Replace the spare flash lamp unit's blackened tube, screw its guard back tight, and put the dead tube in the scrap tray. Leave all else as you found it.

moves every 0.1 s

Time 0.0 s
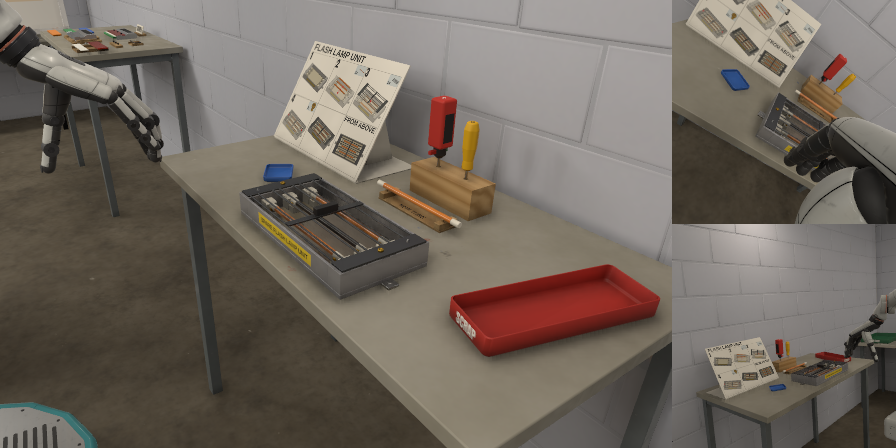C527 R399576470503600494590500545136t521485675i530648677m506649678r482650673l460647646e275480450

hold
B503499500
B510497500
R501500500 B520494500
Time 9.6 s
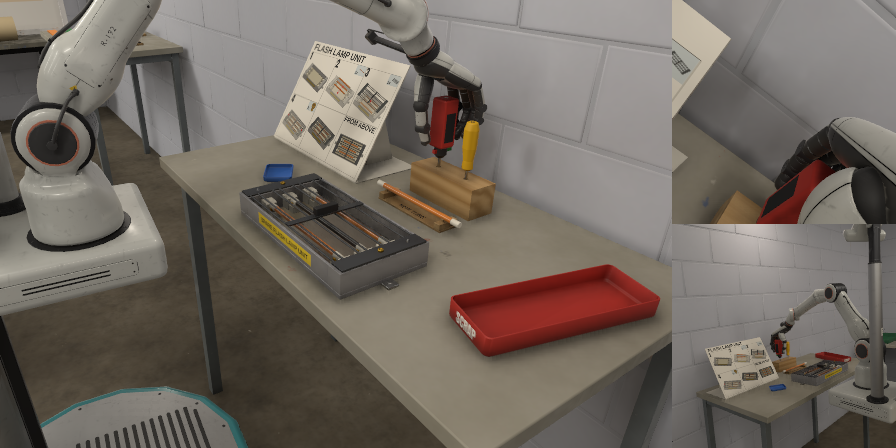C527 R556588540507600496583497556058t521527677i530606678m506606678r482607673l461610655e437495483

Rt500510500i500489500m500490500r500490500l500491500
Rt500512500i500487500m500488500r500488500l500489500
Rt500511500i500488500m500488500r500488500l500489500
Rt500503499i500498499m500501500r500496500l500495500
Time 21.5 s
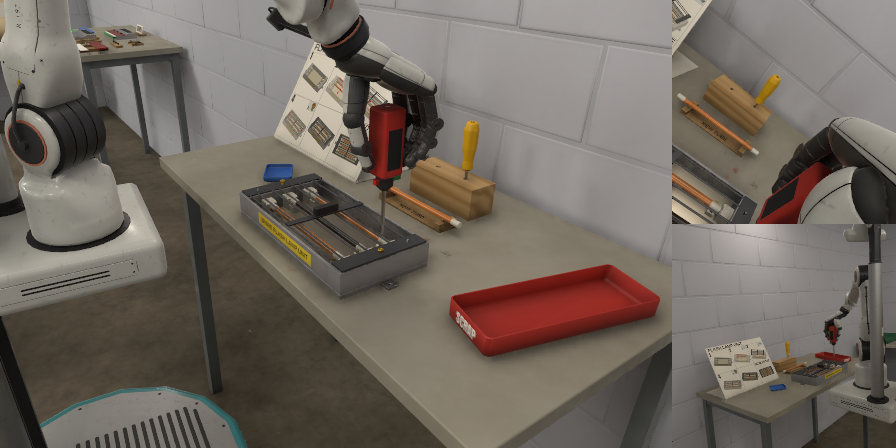C527 R518569452507600495583497555036t521539676i530596678m506596678r482591673l461593655e398478461

R500515498500500501500
R499515499
R499510500
R499506500
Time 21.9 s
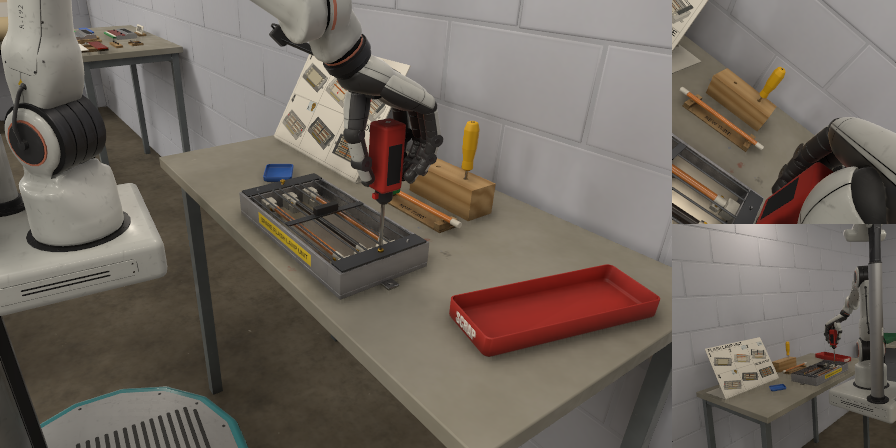C527 R518575451506600495583498555036t521539676i530596678m506596678r482591673l461593655e400478460

R500505500
R499504500
hold
hold
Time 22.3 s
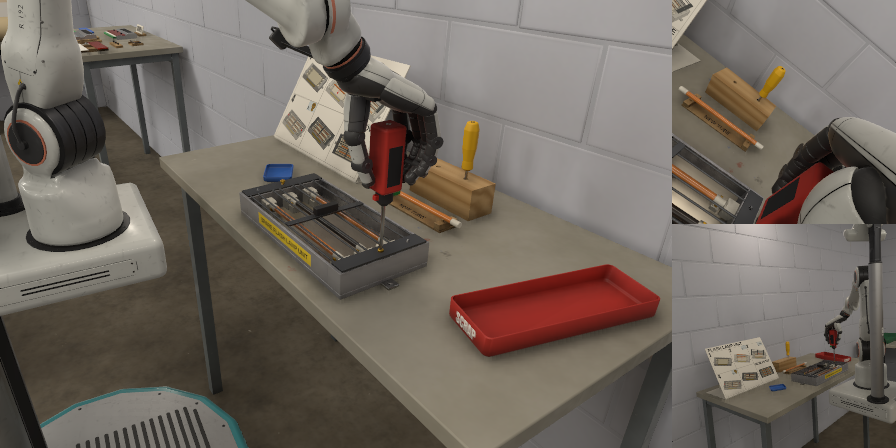C527 R518576451506600495583497555036t522539676i530596678m506596678r482591673l461593655e400478460

R499504500
hold
R499504500
R499506500
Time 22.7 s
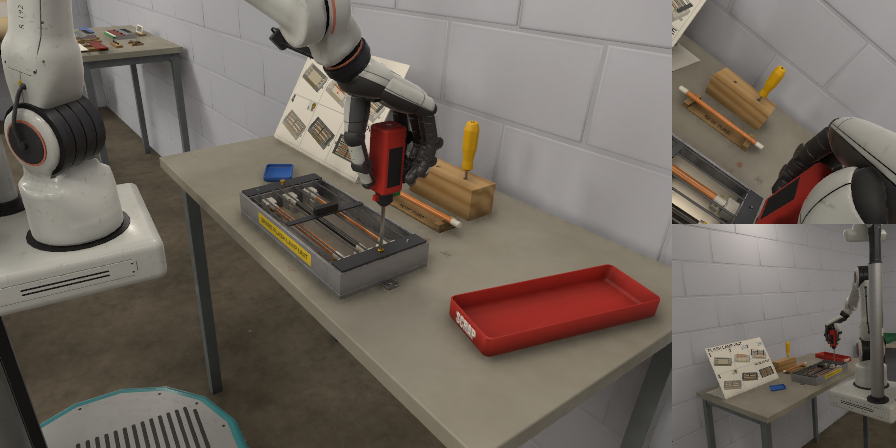C527 R518576451506600495583497555036t522539676i530596678m506596677r482591673l461593655e401478460

hold
hold
R499507500
hold
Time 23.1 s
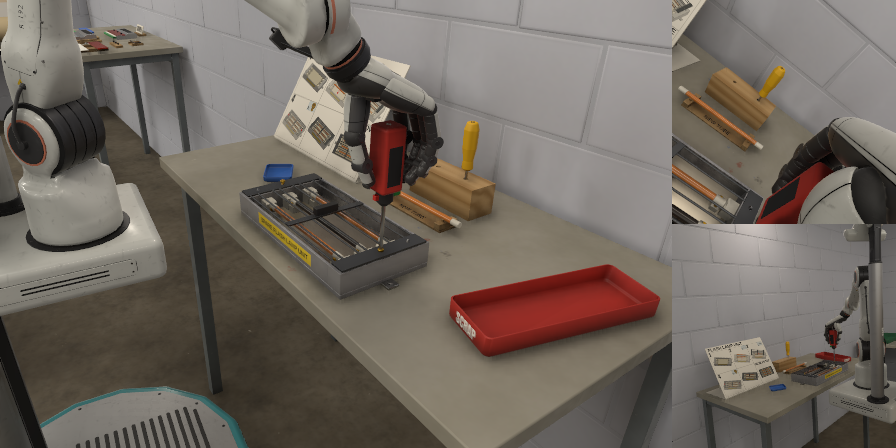C527 R518576451507600495583497555036t522539676i530596678m506596677r482591673l461593655e401478460

hold
R498507500
hold
hold
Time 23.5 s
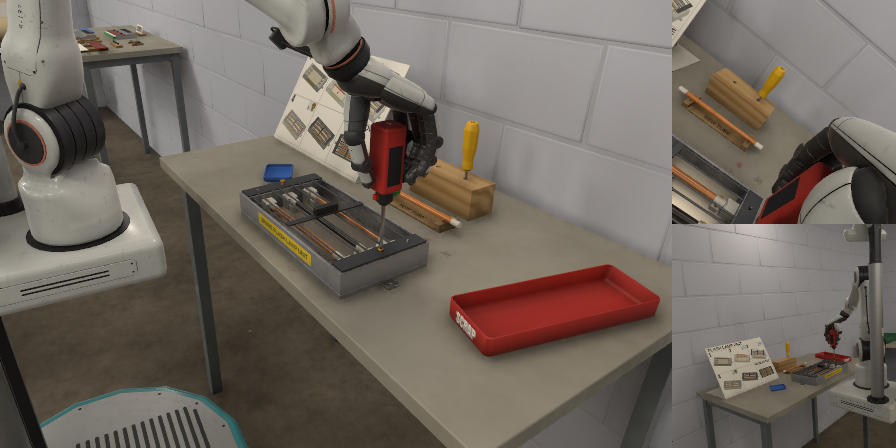C527 R518576451507600495583497555036t522539676i530596678m506596677r482591673l461593655e400478460

R499507500
hold
R499507500
hold
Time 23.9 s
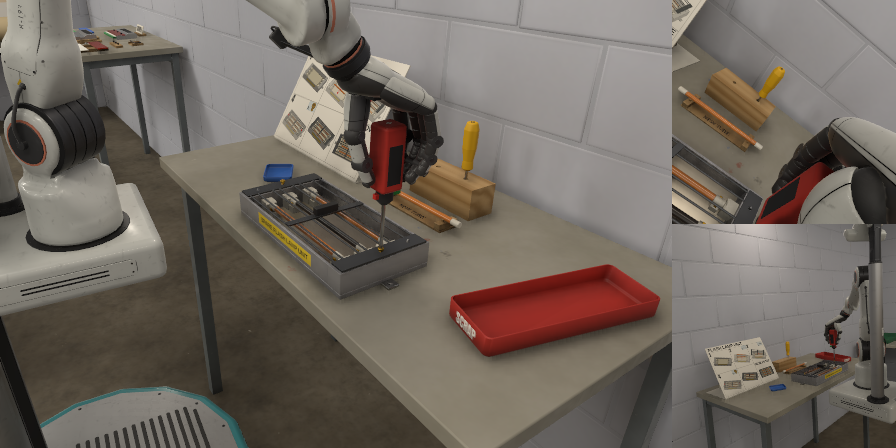C527 R518575451507600495583497555036t522539676i530596678m506596677r482591673l461593655e400478460

hold
R498507500
hold
R499507500
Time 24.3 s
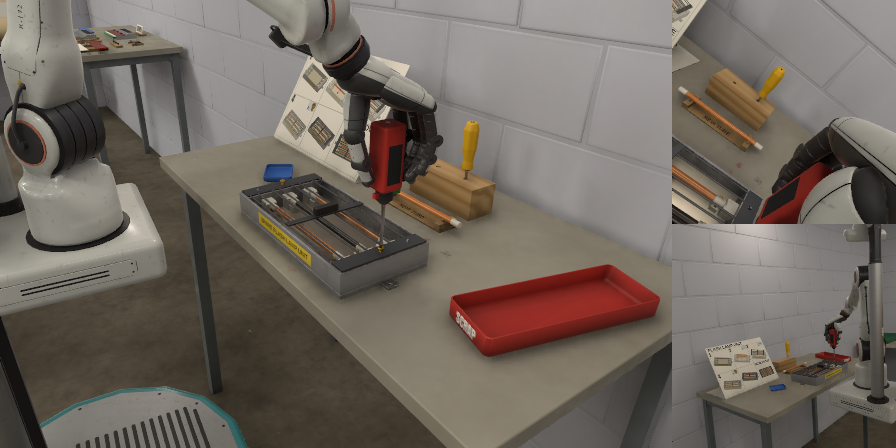C527 R518575451507600495583497555036t522539676i530596678m506596677r482591673l461593655e400478460

hold
R499507500
hold
hold
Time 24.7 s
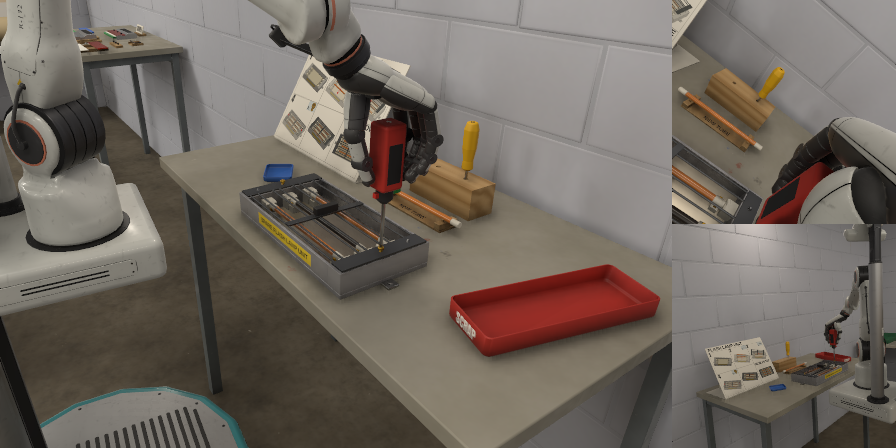C527 R518575451507600495583497555036t522539676i530596678m506596677r482591673l461593655e400478460

R499507500
hold
R499507500
hold
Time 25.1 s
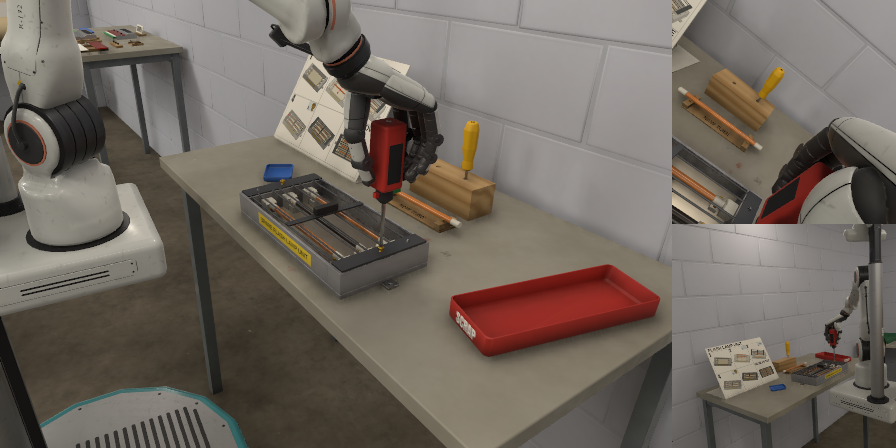C527 R518575451507600495583497555036t522539676i530596678m506596677r482591673l461593655e400478460

hold
hold
hold
hold
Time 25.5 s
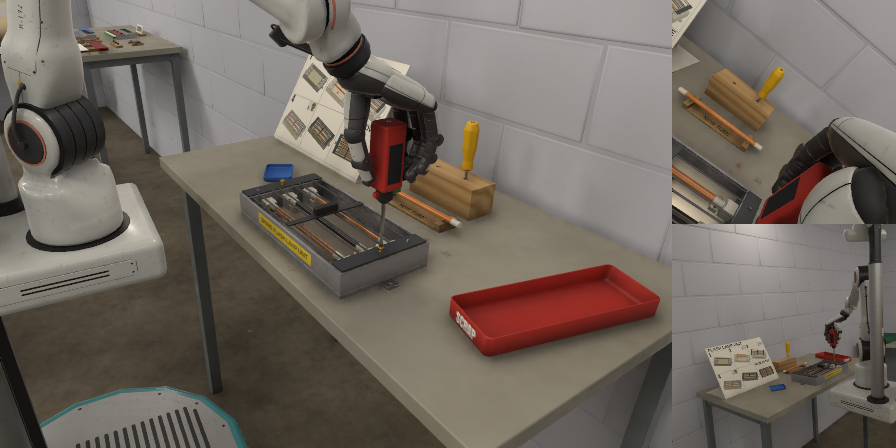C527 R518575451507600495583497555036t522539676i530596678m506596677r482591673l461593655e400478460

hold
R499501500
R499495499
R500489499
